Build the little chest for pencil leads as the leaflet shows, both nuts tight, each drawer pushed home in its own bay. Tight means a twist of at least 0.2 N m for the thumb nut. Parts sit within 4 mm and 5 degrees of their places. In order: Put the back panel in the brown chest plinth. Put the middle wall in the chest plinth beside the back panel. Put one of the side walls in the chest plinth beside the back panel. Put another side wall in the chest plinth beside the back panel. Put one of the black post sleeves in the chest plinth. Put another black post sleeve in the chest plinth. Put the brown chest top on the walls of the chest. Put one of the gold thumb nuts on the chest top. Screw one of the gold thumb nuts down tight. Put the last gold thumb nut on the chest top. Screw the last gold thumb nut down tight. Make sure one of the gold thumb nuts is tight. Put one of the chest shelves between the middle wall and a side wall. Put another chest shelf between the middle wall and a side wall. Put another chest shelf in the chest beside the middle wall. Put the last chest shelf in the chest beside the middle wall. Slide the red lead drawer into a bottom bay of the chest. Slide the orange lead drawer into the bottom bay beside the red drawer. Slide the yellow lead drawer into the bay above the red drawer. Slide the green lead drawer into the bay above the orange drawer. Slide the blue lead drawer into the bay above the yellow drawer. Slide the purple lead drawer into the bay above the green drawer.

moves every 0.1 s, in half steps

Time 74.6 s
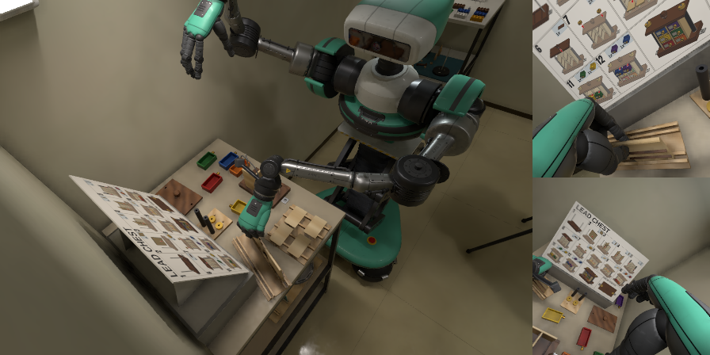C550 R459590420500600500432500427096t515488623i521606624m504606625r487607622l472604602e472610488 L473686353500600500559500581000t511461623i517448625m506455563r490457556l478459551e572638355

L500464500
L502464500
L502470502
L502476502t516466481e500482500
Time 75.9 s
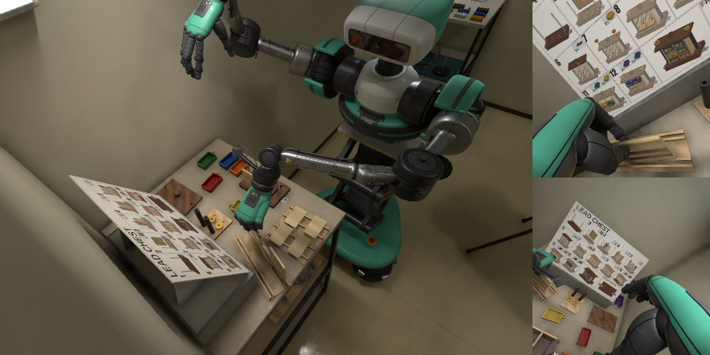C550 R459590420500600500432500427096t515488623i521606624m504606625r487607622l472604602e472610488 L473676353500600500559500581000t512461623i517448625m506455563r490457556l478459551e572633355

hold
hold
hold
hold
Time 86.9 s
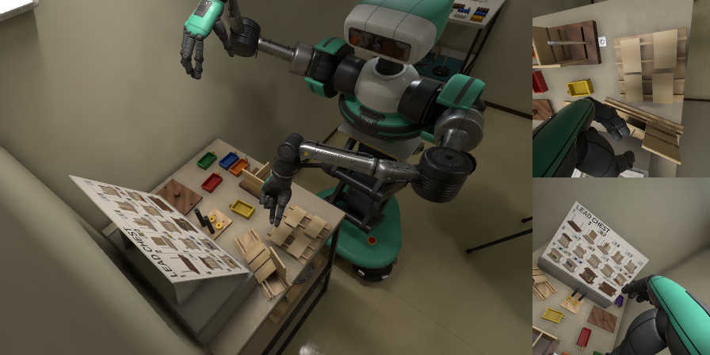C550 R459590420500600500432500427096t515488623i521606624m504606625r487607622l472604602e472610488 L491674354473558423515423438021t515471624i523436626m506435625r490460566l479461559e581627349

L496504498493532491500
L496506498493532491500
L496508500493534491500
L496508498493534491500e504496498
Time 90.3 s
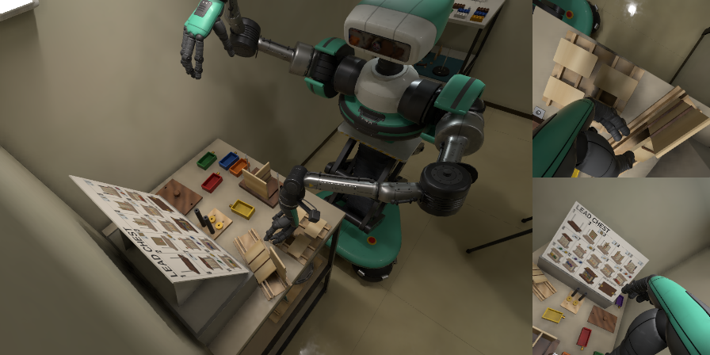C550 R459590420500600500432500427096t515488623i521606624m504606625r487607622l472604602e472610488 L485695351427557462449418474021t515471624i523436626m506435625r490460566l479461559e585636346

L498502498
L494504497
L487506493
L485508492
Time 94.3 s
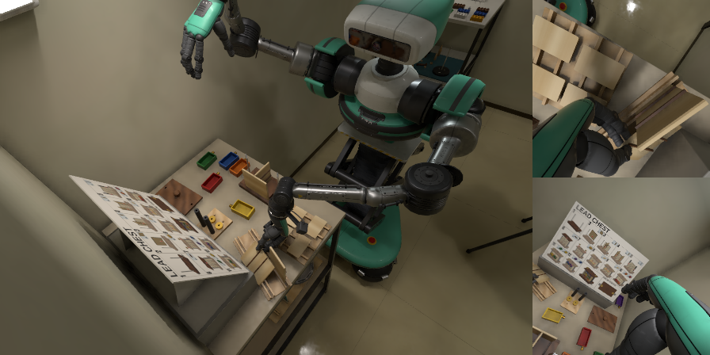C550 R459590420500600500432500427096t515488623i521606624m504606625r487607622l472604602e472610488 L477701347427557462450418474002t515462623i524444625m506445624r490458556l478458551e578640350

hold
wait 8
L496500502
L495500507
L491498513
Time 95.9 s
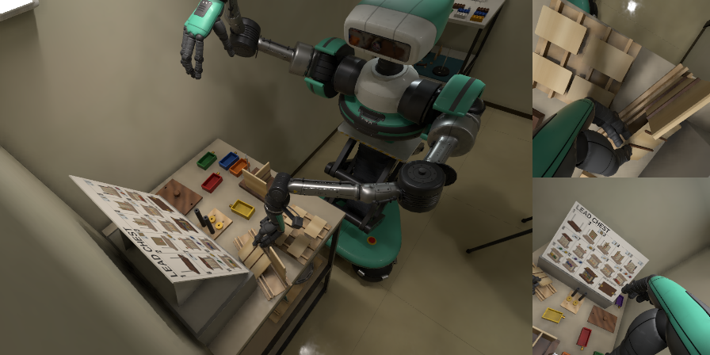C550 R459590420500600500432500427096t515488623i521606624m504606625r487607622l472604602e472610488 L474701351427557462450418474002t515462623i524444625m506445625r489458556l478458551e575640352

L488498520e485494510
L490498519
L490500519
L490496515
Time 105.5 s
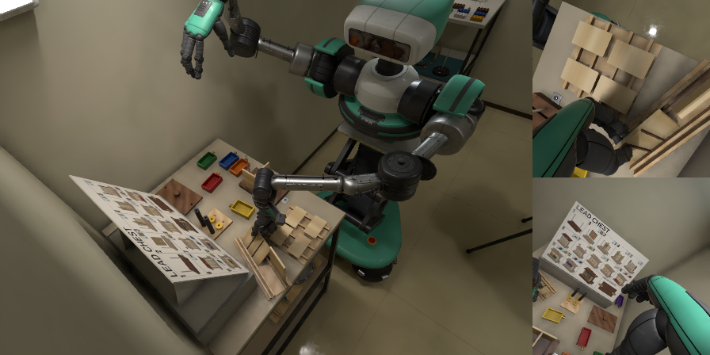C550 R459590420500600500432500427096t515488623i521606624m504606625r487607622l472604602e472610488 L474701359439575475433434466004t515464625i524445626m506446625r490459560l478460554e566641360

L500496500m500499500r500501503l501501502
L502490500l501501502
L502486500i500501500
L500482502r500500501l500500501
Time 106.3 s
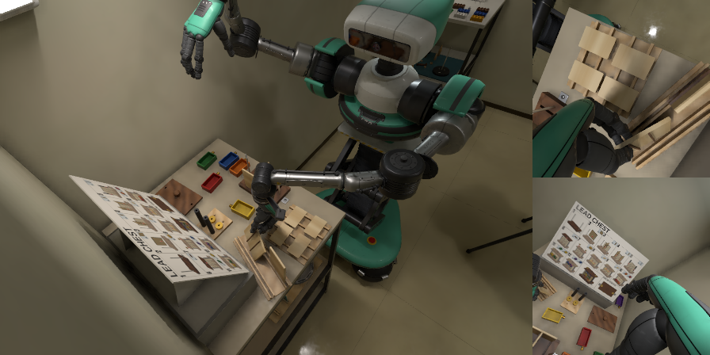C550 R459590420500600500432500427096t515488623i521606624m504606625r487607622l472604602e472610488 L474696360439575475433434466005t515465625i524445626m506444625r490460564l479461558e566638360

L500486500t500499499
L500490500
hold
hold
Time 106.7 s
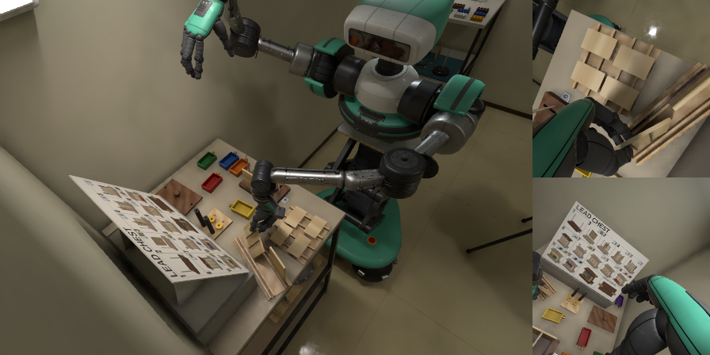C550 R459590420500600500432500427096t515488623i521606624m504606625r487607622l472604602e472610488 L474694360439575475433434466005t515465624i524445626m506444625r490460564l478461558e566637360

Lt500496499i499502499m500502499
Lt500495499i499503499r500500499l501500499
Lr500499498l500499498
Lr500500497
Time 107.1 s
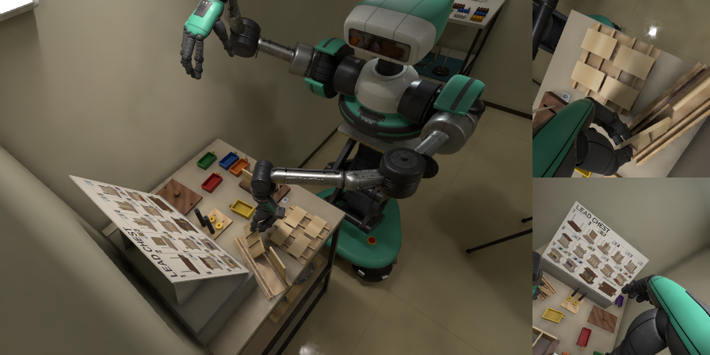C550 R459590420500600500432500427096t515488623i521606624m504606625r487607622l472604602e472610488 L474694360439575475433434466004t515464624i524445626m506445625r490459563l479461557e566637360

Lr500499498l500499498
Lr500500498
Lt500497499m500501500r500500499
Lt500498499i500502499
L500500500m499500500r500500501l501501501
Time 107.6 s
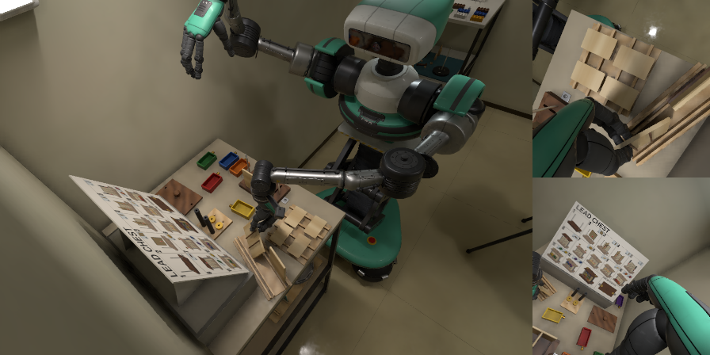C550 R459590420500600500432500427096t515488623i521606624m504606625r487607622l472604602e472610488 L474694360439575475433434466004t515464624i524445626m507445625r490459561l478460555e566637360

L500504500t500498500r500500502
L500508500t500496499
L500510500t500495499m500502500r499500500
L500512500i499502499r500500499l500500499
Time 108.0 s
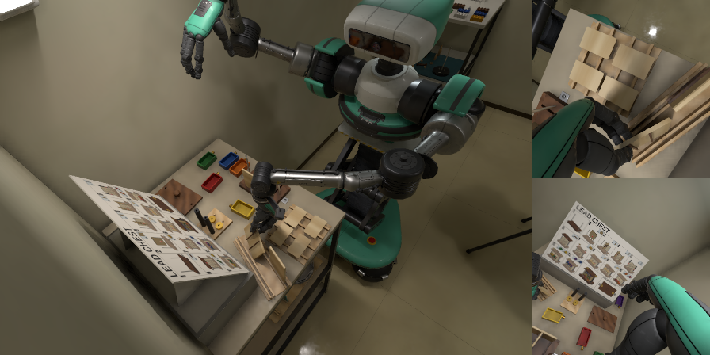C550 R459590420500600500432500427096t515488623i521606624m504606625r487607622l472604602e472610488 L474695360439575475433434466004t515464624i524445625m506444625r490459563l479461556e566638360

L500514500i499503499m501502499r500500498
L500516500
L502516500t501497499i500502500m500501499
L500514500t501498500i500501500r500500501
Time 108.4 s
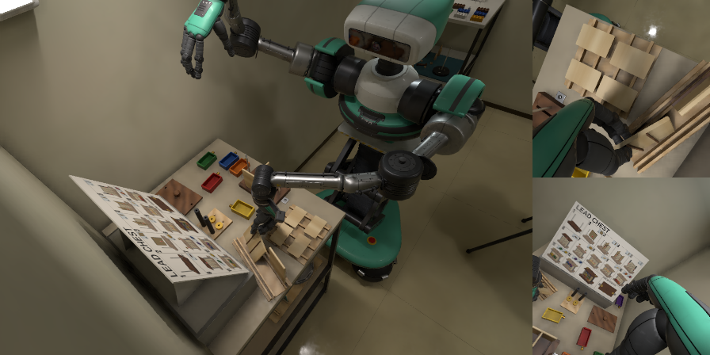C550 R459590420500600500432500427096t515488623i521606624m504606625r487607622l472604602e472610488 L474699360439575475433434466004t514464624i524446625m507445625r490459561l479460555e566640360

L500512498l500500501
L500508500502500500500m500499500
L500506500t501499499r500500501l500500502
Lm501500500r500500502
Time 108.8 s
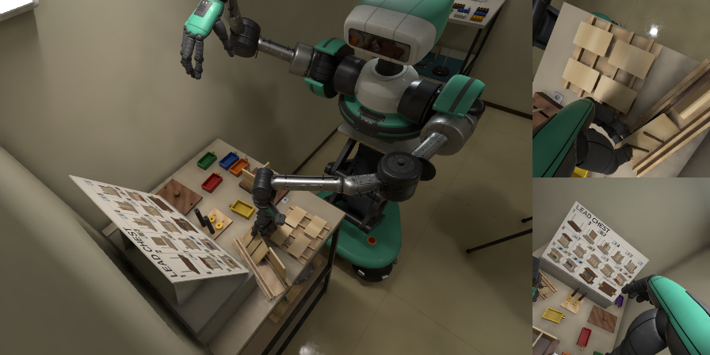C550 R459590420500600500432500427096t515488623i521606624m504606625r487607622l472604602e472610488 L474701360439576475433435465004t515464625i524446626m506444625r490459562l478461556e566641361

Lm500501500
Lt501498500
Lt501495499i499502499m499502499
Lr500500498l501500499
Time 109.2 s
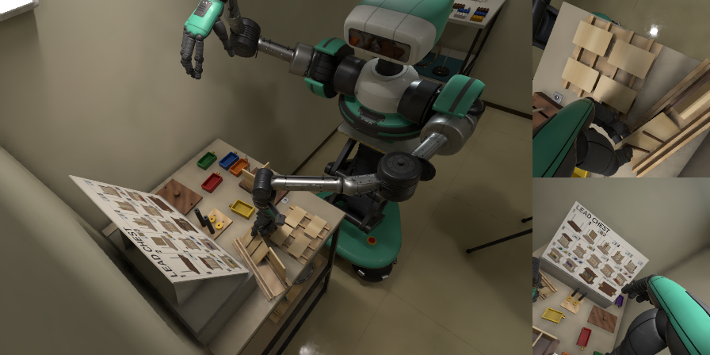C550 R459590420500600500432500427096t515488623i521606624m504606625r487607622l472604602e472610488 L473701359439576475433435465004t515464624i524446625m506445625r490459564l478461558e566641361

Li499503499l501500498
Lr500499498
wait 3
Lt501492498i499505499m500503499r500500499l500499499
Lt501490497i499505498m500504498r500500497l500499498
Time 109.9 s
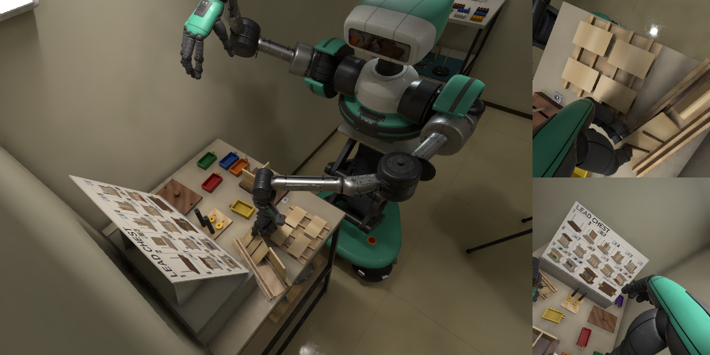C550 R459590420500600500432500427096t515488623i521606624m504606625r487607622l472604602e472610488 L473701359439576475433435465003t515463624i523446626m506445625r490459561l479460555e566641361

hold
Lt501490497i499506498r500499497l500499498
Lm500504499r500499497l500499498
Li499506498
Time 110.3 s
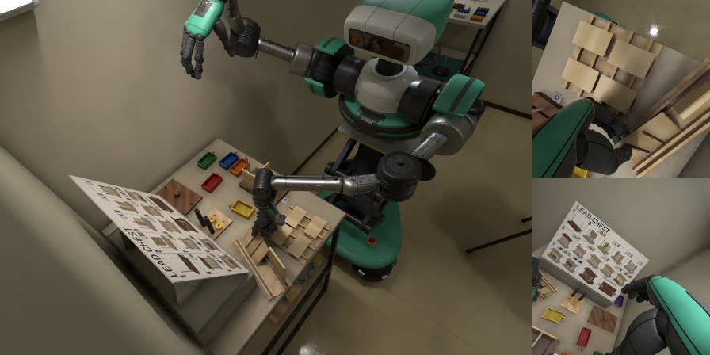C550 R459590420500600500432500427096t515488623i521606624m504606625r487607622l472604602e472610488 L473701360439576475433435465002t515463624i524446626m506445625r490458558l479459553e566641361

Lr499499498l500499498
hold
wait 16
L500496500
L502492500
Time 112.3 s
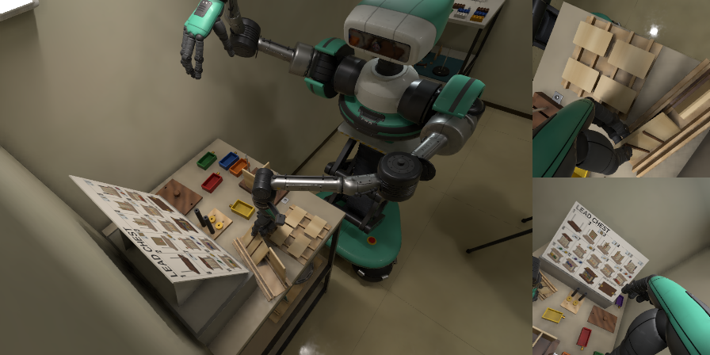C550 R459590420500600500432500427096t515488623i521606624m504606625r487607622l472604602e472610488 L473701359439576476433435465002t515463624i524446626m506446625r490457556l478458551e566641361

L502486502
L502484500
L500482500
L500480500
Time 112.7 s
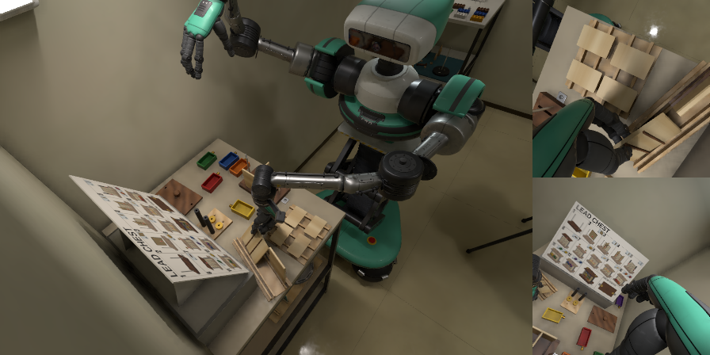C550 R459590420500600500432500427096t515488623i521606624m504606625r487607622l472604602e472610488 L474697359439576475433435465002t515463624i524446626m506446625r490457556l478458551e566640360

L500480502e500484500
L502482502
L500484500
L500486500
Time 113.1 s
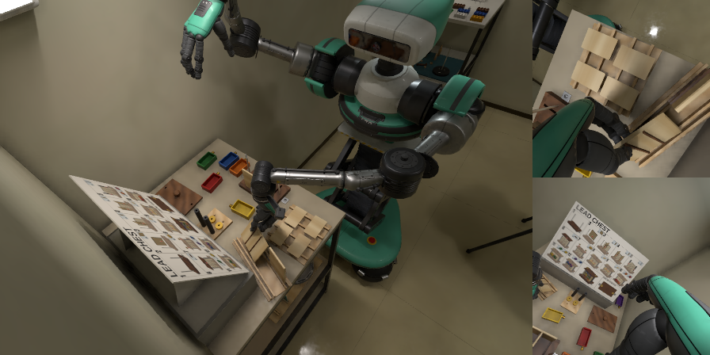C550 R459590420500600500432500427096t515488623i521606624m504606625r487607622l472604602e472610488 L474694360439576475433435465002t515463624i524446626m506446625r490457556l478458551e566637360

L500490500
L500492500
hold
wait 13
Ri501500500r500495501
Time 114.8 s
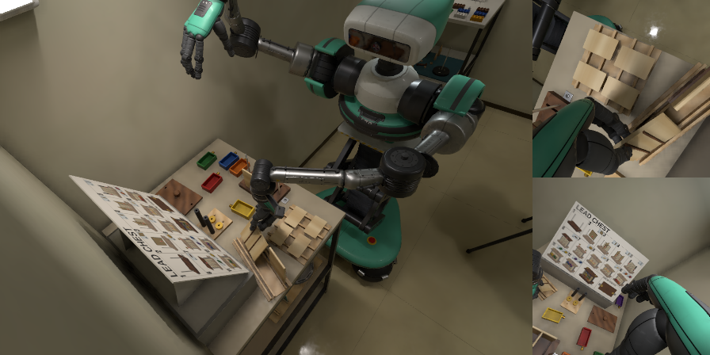C550 R459590420500600500432500427096t515488623i521606624m504606625r487607622l472604602e472610488 L474693360439576476433435465002t515463624i524446626m506446625r490457556l478458551e566637360

Rm501500500r500472499l501485506
Ri502500500m502500500r501440477l505454502
Rr502442452l507437477
Rr505466448l506453454
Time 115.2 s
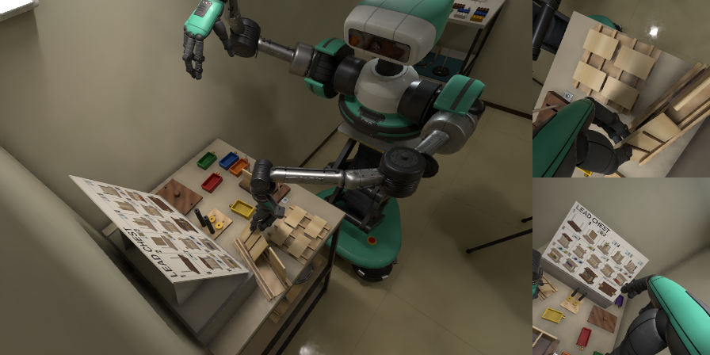C550 R459590420500600500432500427096t515488623i523605624m506606625r488548599l474557603e472610488 L474693360439576476433435465002t515463624i524446626m506446625r490457556l478458551e566637360

Rr503492468l504481457
Rr500499492l500499479
Rr500500498l501500496
Rt500504501i501493501m500496500r499501498l501501498 L500494502
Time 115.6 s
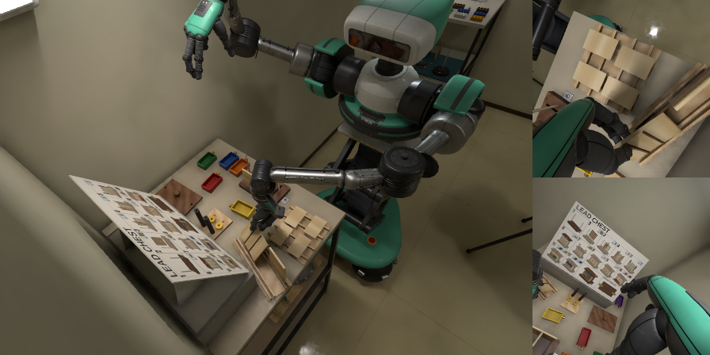C550 R459590420500600500432500427096t515488623i523606624m506606625r490539569l478538562e472610488 L474693360439576476433435465002t515463624i524446626m506446625r490457556l478458551e566637360

Rt500510501i501487501m500490500 L500486504
Rt500511501i500486501m500488500 L503474506
Rt500513500i500488500m500488500r500500499 L505464507504498502500
Rt500512500i500489500m500488500 L507458509508498503500
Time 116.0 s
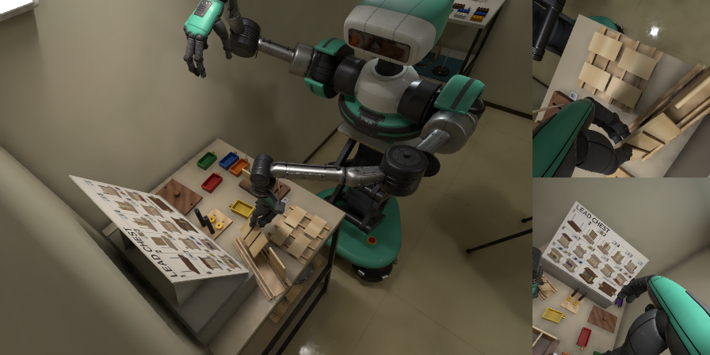C550 R459590420500600500432500427077t515500624i524590626m506594625r490540567l479539560e472610488 L474687361439576476433435464002t515463624i524446625m506446625r490457556l478458551e567635360

Rt500513500i500489500m500488500 L511458507517498506500
R502500500500502500500t500512500i500496500m501488500 L513460507523496507500
R502504498500506496500t500505500i500495500m501495500 L515466504527494509500t502489496i498507497
R503510496497510494500t500503500m500495500e501498510 L515470504527494509500t502490497m500503499e531502472
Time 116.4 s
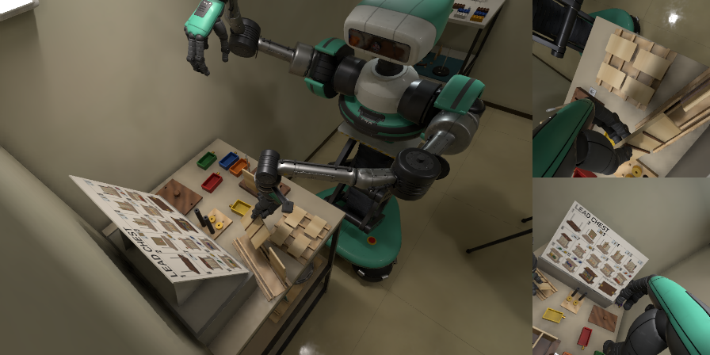C550 R459591420501600499430500428051t515514624i524581626m507580625r490540566l479539560e472610488 L476679363436575486438438452002t515463624i524447625m506446625r490457556l478458551e572634355

R507518491497514490500t500501500i500498500m500498500e504496518 L514474502529494509500t503489496m500504498
R509520491497518488500t500512499i499494499m500493499r500500498l500500498e504494518 L512476503529492509500t502490497m500503499
R509520491497520488500t500502500i500499500m500499500r500499500l500500499 L512480501529492507500
R509522491494522487500r500500501e504496514 L512482501531492506500
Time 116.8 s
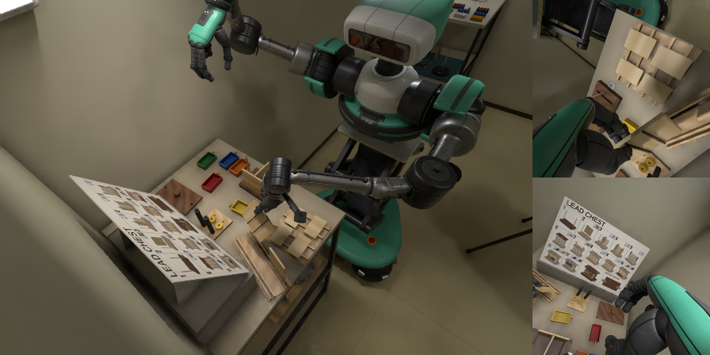C550 R461595417509600496422505437039t515521624i523575625m506575625r490540565l479539559e473609491 L479674364432573498444446436002t515463624i523446625m507446626r490457556l478458551e578636350

R507524491494522487500r500500501l500500501e506494517 L510484501531492506500i499506498m499503498
R507520491496522486500i500501500e506494515 L508486499529490505500
R509522493496520486500t500499500 L508486499529490505500
R511524493494520487500 L510490499529490505500
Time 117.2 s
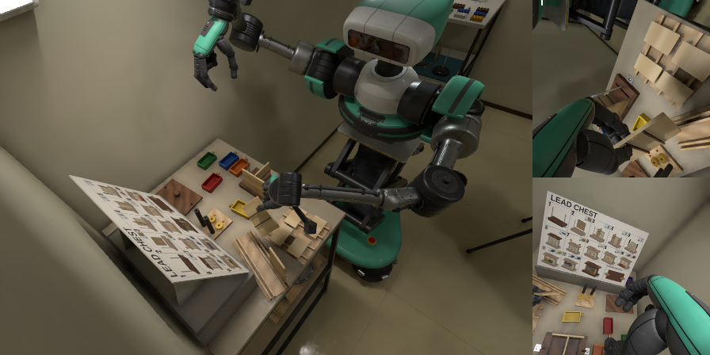C550 R463600415518598491414511451046t515516624i524577625m506577625r490540566l478539560e474608494 L481671364428569509452460422002t515463624i524446626m506445625r490457556l478458551e582640347

R509524491494522487500 L510490499529490505500
R509522491496522486500e498502504 L508488497530490502500
R509524493496522486500 L508490499530490502500
R509522493496522486500 L508492499529488503500
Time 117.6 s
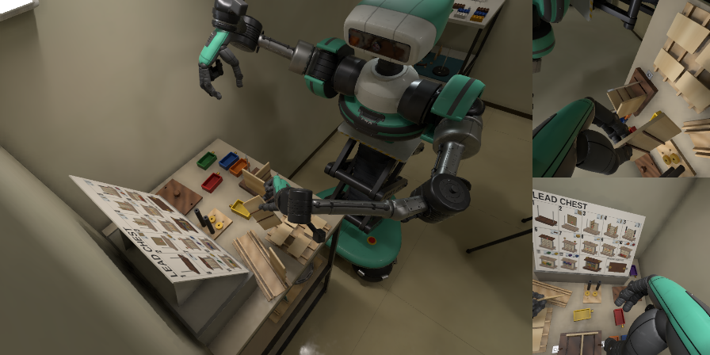C550 R466605413526595484408519465046t515516624i524577625m506577625r490540566l478539560e473610495 L483668364426564519459478411002t515463624i524446626m506445625r490457556l478458551e586645345

R509524493496520486500 L508494499528488501500
R511522491497520488500 L506492497528488501500
R509522491496522486500 L506494497528488501500
R509522491496522486500 L506494499529488503500
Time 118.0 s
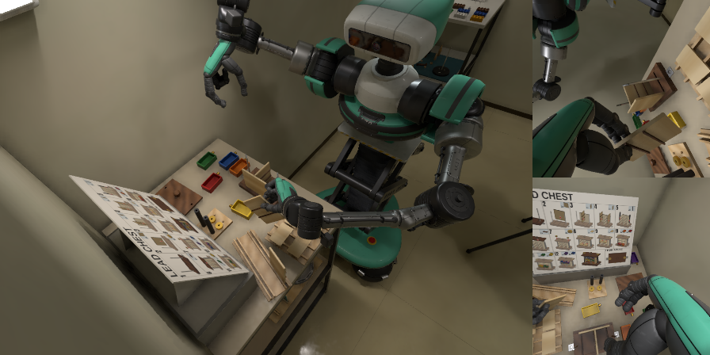C550 R468611411532592476406528480046t515516624i524577625m506577625r490540566l478539560e472612495 L484667364423559525468498405002t515463624i524446626m506445625r490457556l478458551e590651344

R511522493494520487500 L508494497530488500500
R511522493494520487500 L506496497530488500500e520522496
R509522493496522486500 L506498497528488501500
R509522493496522486500 L507498495528488499500
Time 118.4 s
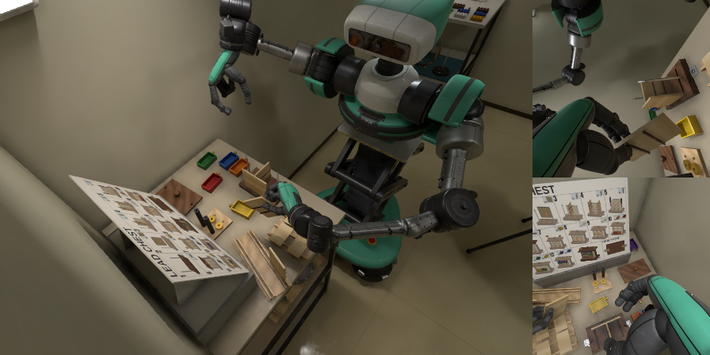C550 R470616409537587467407537494046t515516624i524577625m506577625r490540566l478539560e471614496 L485666363421553530477519405002t515463624i524446626m506445625r490457556l478458551e595656343

R511522491496520486500 L507498495528488499500
R511524491496520486500 L506500497528488499500
R511524491496522486500 L506500497528488499500
R509518495497518490500 L504498498524490499500
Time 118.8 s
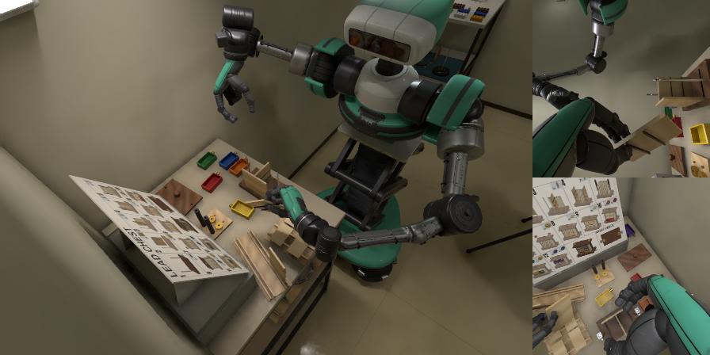C550 R472621406539582459412546507046t515516624i524577625m506577625r490540566l478539560e471616496 L487666363419548533486539409002t515463624i524446625m506445625r490457556l478458551e599662343

R506510497497510494500 L502498498514494500500
hold
hold
hold
hold
